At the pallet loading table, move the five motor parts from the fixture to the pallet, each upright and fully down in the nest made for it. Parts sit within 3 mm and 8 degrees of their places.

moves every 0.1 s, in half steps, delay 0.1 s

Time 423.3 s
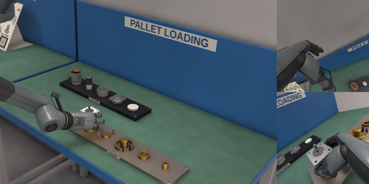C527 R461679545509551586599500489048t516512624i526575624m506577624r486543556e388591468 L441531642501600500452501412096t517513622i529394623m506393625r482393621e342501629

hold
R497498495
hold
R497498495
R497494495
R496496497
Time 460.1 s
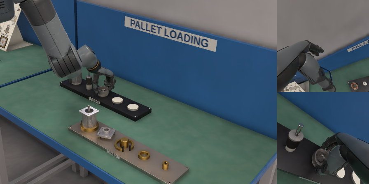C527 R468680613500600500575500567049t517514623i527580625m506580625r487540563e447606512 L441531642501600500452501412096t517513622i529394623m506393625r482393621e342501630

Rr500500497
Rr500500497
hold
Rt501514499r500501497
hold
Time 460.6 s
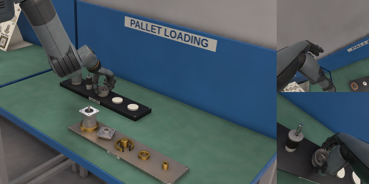C527 R469680613500600500575500567049t517514623i527579624m506579624r487541558e447606512 L441531642501600500452501412096t517513622i529394623m506393625r482393621e342501630

hold
R500494500r500501499
R502488500
R502478498
R500468498
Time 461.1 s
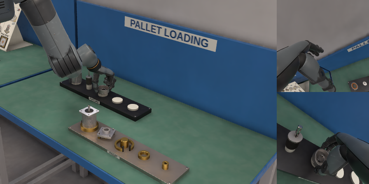C527 R469678613500600500574500567049t517514624i526579624m506579624r487542557e448605511 L441531642501600500452501412096t517513622i529394623m506393625r482393621e342501630

R503464494
R506466487
R517476470e517490468
R527488458e521488461
R537496449e518486454
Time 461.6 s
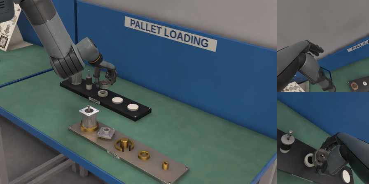C527 R471671609501600500575499567049t517514624i526579624m506579624r486542557e450604506 L441531643501600500452501412096t517513622i529394623m506393625r482393621e342501630

R541500446e516484452
R542502442e514480450
R540500440e512480449
R538500439e512478449
R540500440e514476452
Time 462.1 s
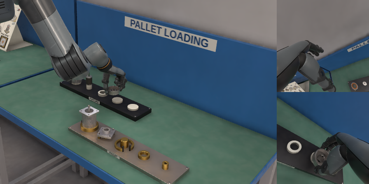C527 R484671592500600500575500567049t517514624i526579624m506579624r486542557e455598490 L441531642501600500452501412096t517513622i529394623m506393625r482393621e342501630

R540498440e512472453
R540500440500502500500e509472457
R540500440e509472459
R540500440e509470459
R540500442e508470463
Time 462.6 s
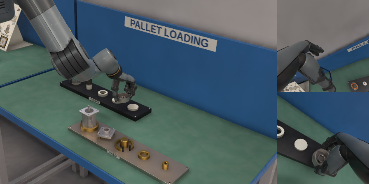C527 R495671575500600500575499566049t517514624i526579624m506579624r486542557e458590478 L441531642501600500452501412096t517513622i529394623m506393625r482393621e342501630

R540500442e508470465
R540500440e508468465
R541500438
R541500438
R542500442
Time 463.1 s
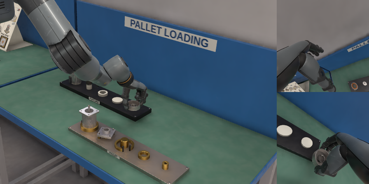C527 R505671561500600500575500566049t517514624i526579624m506579624r486542557e460583470 L441531642501600500452501412096t517513622i529394623m506393625r482393621e342501629

R542500442
R542500442
R541502438
R539500437
R531500434
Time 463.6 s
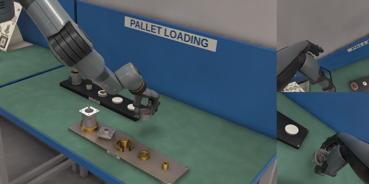C527 R516671544500600500575500566049t517514624i526579624m506579624r486542557e461576464 L441531642501600500452501412096t517513622i529394623m506393625r482393621e342501629

R519502432
R511506431
R505508432
R504506436
R506506438
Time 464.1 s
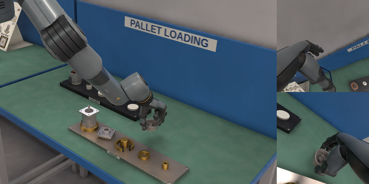C527 R521672525500600500575500566049t517514624i526579624m506579624r486542557e458569457 L441531642501600500452501412096t517513622i529394623m506393625r482393621e342501629

R507506444
R504506448
R501502458
R500502465
R502502478
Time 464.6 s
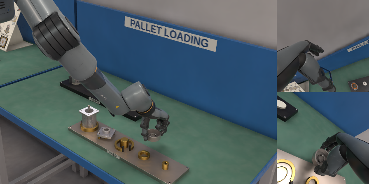C527 R522674512500600500575499566049t517514624i526579624m506579624r486542557e454567453 L441531642501600500452501412096t517513622i529394623m506393625r482393621e342501629

R500502486
R501500494
hold
hold
hold
R493500493
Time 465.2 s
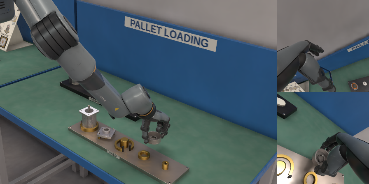C527 R522674510500600500575500566049t517514624i526579624m506579624r486542557e454567453 L441531642501600500452501412096t517513622i529394623m506393625r482393621e342501629

R488502488
R483504481
R480506476
R478506472
R478506472
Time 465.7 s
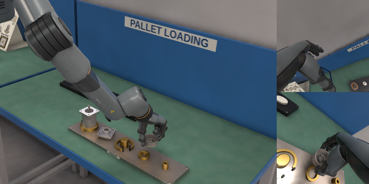C527 R519675506500600500575500566049t517514624i526579624m506579624r486542557e450567450 L441531642501600500452501412096t517513622i529394623m506393625r482393621e342501629

R480508476500498500500
R481510479
R488512484
R491514490
hold
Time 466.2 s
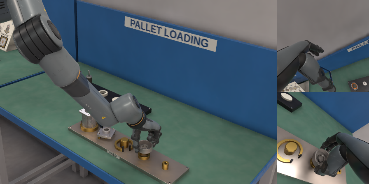C527 R514677500500600500575499567049t517514624i526579624m506579624r486542557e445568448 L441531642501600500452501412096t517513622i529394623m506393625r482393621e342501629

R498502500
hold
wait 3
R502500500
R504500499
hold
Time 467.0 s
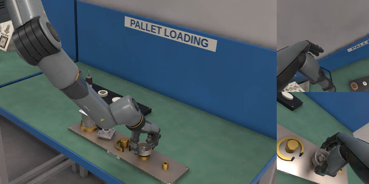C527 R514679499500600500575499567049t517514624i526579624m506579624r486542557e445569448 L441531642501600500452501412096t517513622i529394623m506393625r482393621e342501629

R500502500
R500504500
hold
R498502500
R498504500
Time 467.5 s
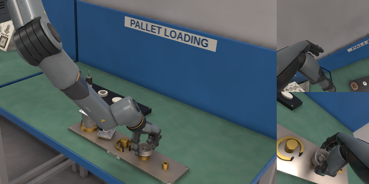C527 R514679499500600500574499567049t517514624i526579624m506579624r486542557e445570449 L441531642501600500452501412096t517513622i529394623m506393625r482393621e342501629

R500504500498500498500
R500502500
R500502500500500500500
R500502500
R500504500
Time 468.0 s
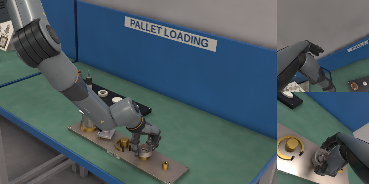C527 R514680499501600500575499567049t517514624i526579624m506579624r486542557e444571449 L441531642501600500452501412096t517513622i529394623m506393625r482393621e342501629

R500504500
R500502500
R500502500
R500504500
hold
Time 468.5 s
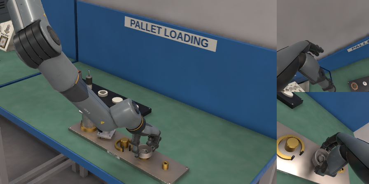C527 R514681499501600500575499567049t517514624i526579624m506579624r486542557e444572450 L441531642501600500452501412096t517513622i529394623m506393625r482393621e342501629

hold
R498502498
hold
R500504500
hold
R500500500
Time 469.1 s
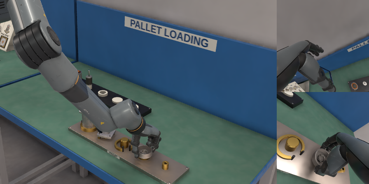C527 R514682499501600500575499567049t517514624i526579624m506579624r486542557e444572450 L441531642501600500452501412096t517513622i529394623m506393625r482393621e342501629

hold
hold
Rt501514498i500495500m500493499r500501500
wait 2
Rt501511499i500495500m500494499
Rt500504500i500498500m500498500
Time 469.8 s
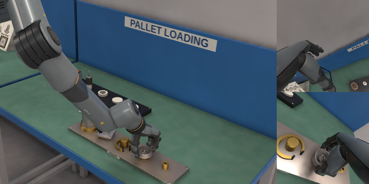C527 R514682499501600500575499567050t517513624i527580625m506580625r486543556e444572450 L441531642501600500452501412096t517513622i529394623m506393625r482393621e342501629

Rt500499500i500501500m500501500
Rt500499500
Rt500498500i500502500m500502500
Rt500498500i500503500m500502500
Rt500495500i500505500m500505500r500499501
Rt500490500i501510500m500510500r500499504
Rt500492500i501507500m500508500r500497506
Rr500498507
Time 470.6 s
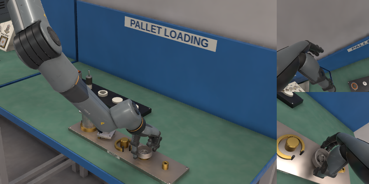C527 R514682499501600500575499567066t517506624i527588625m506588625r487542559e444572450 L441531642501600500452501412096t517513622i529394623m506393625r482393621e342501629

Ri500501500r500499505
Rr500500504
hold
hold
R500490500r500500501
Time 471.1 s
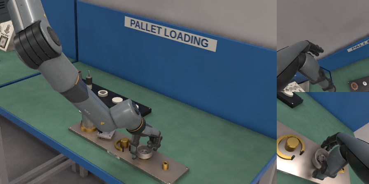C527 R514682499501600500575499567072t517502624i528591625m506591625r487540566e444572450 L441531642501600500452501412096t517513622i529394623m506393625r482393621e342501629

R498480500
R500466500
R502456502
R500452512
R497454528
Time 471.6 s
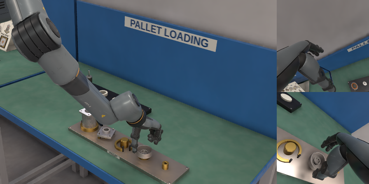C527 R514672500501600500575499567072t517502624i528591625m506591625r487540567e445564446 L441531642501600500452501412096t517513622i529394623m506393625r482393621e342501629

R495466556
R492480572
R494490552
hold
hold
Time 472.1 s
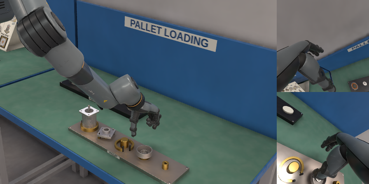C527 R513667512501600500575500567072t517502624i528591625m506591625r487540567e448563447 L441531643501600500452501412096t517513622i529394623m506393625r482393621e342501629

R500500498
R499500506t500502500i500498500m500497500
R495496542t500504500i500496500m500495500
R493492580t500504500i500496500
R494488600t500504500i500496500m500495500
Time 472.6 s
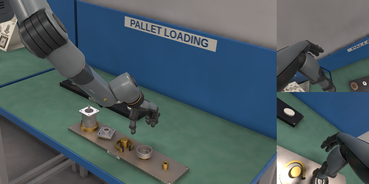C527 R512666521501600500575499567065t517505624i527587625m506587625r487540567e450565450 L441531642501600501452501412096t517513622i529394623m506393625r482393621e342501629

R491486602t500504500i500496500m500495500
R492484600t500504500i500496500e538522539
R490484598t500504500i500497500m500498500
R479486594m500498500
R463490589t500501500i500499500m500500499
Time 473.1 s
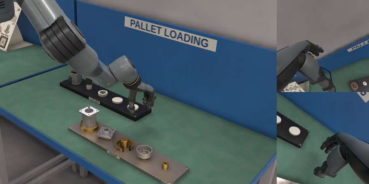C527 R509663548501600500575499567055t517511624i527583625m506582625r487540567e459573460 L441531642501600500452501412096t517513622i529394623m506393625r482393621e342501630

R450492583t500502500i500498500m500499500
R443492578t500501500i500499500m500501500
R440492579e498542538
R440492579e501542545
R442492580
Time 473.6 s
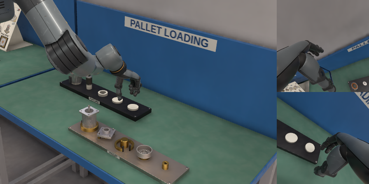C527 R495661567501600500575499567054t517512624i527582625m506582625r487540567e458583468 L441531642501600500452501412096t517513622i529394623m506393625r482393621e342501629

R442492580
R442492582
R444492580
R445490578
R443490576e493530566
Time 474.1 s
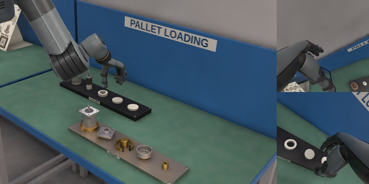C527 R480659589501600500575499567054t517512624i527582625m506582625r487540567e456595483 L441531642501600500452501412096t517513622i529394623m506393625r482393621e342501629

R441492577
R443492578
R443492578
R443490578
R445494576
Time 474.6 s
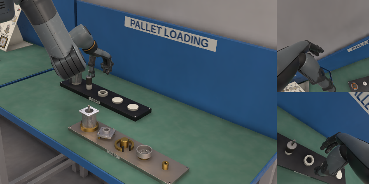C527 R462657612501600500575499567054t517512624i527582625m506582625r487540567e451604507 L441531642501600500452501412096t517513622i529394623m506393625r482393621e342501629

R448500573e482508574
R455510564
R463520551
R477530531
R490534515
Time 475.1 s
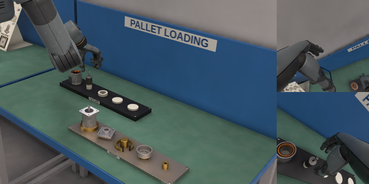C527 R451660628501600499575500567054t517512624i527582625m506582625r487540567e445606523 L441531643501600500452501412096t517513622i529394623m506393625r482393621e342501629

R497528504
R500520498
R500510498
hold
R500500500
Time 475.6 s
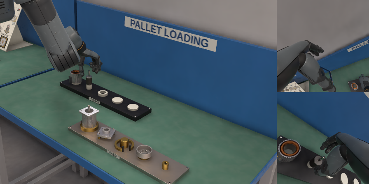C527 R451665628501600500575499567054t517512624i527582625m506582625r487540567e444606524 L441531642501600500452501412096t517513622i529394623m506393625r482393621e342501630

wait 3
R500508498
R498516498
R498522500
R498524500502500502500
R498524498
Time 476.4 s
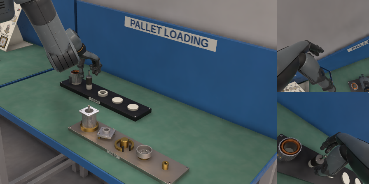C527 R451669628501600500575499567054t517512624i527582625m506582625r487540567e443606524 L441531642501600500452501412096t517513622i529394623m506393625r482393621e342501630

R498520498
hold
R500502500
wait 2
Rt500505500i499495500m500494500
R502500502t500511500i499489500m500489500
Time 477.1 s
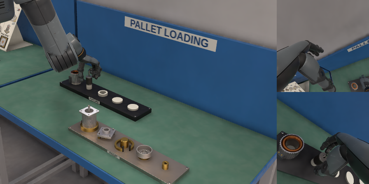C527 R451672628500600501575500567053t517512624i527581625m506582625r487540567e442606524 L441531642501600500452501412096t517513622i529394623m506393625r482393621e342501630

Rt500511500i499488500m500488500
Rt500511500i499488500m500488500
Rt500510500i499494500
Rt500508500i499494500m500495500
Rt500500499i500498499m500499499
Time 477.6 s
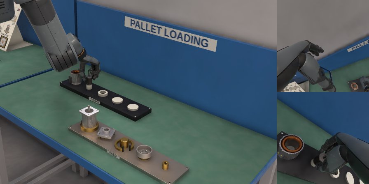C527 R451672628500600500575500567025t517525624i525567625m506566625r487540567e443606524 L441531642501600500452501412096t517513622i529394623m506393625r482393621e342501630

Rt501504498i500495498m500497498r500500499
Rt501510497i499493498m500494498r500500497
R500498500t501514496m500494498
Ri499493498m500494498r500500497
Rt501514497i499492498m500493498r500500497
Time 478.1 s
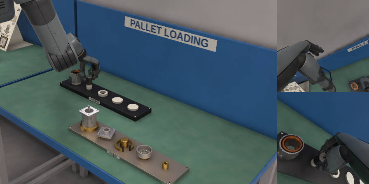C527 R451672628500600500575500567023t517526623i525565625m506565624r487540564e443606524 L441531643501600500452501412096t517513622i529394623m506393625r482393621e342501630

Rr500500497
Rr500500497
hold
Rr500501497
hold
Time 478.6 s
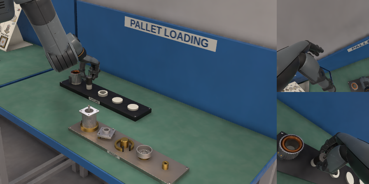C527 R451672628500600500575500567022t516526623i525565625m506565625r487541560e443606524 L441531643501600500452501412096t517513622i529394623m506393625r482393621e342501630

hold
Rt502514496r500501498
hold
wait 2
R500490498
R498482498
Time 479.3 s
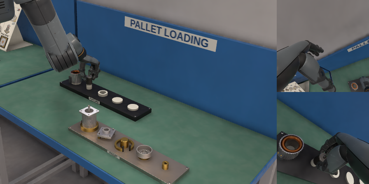C527 R451672628500600500575500567022t517526623i525565625m506565625r487542557e443606524 L441531643501600500452501412096t517513622i529394623m506393625r482393621e342501630

R500476500
R500474500e511498498
R500472500
R500472500
R500474500
